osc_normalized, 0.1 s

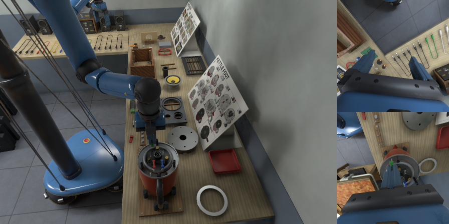R 121 -659 242, 0 1 -100, 79 -62 0, 3. L 520 309 270, 0 0 -100, -16 99 0, 94. Base. Camera -160 -1035 841, 49 51 -70, 72 -69 0

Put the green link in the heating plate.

[-0.003, -0.009, -0.003, 0.000, 0.000, 0.000, 1.00, 0.000, 0.000, 0.000, 0.000, 0.000, 0.000, -1.00, 0.000, 0.000, 0.000]
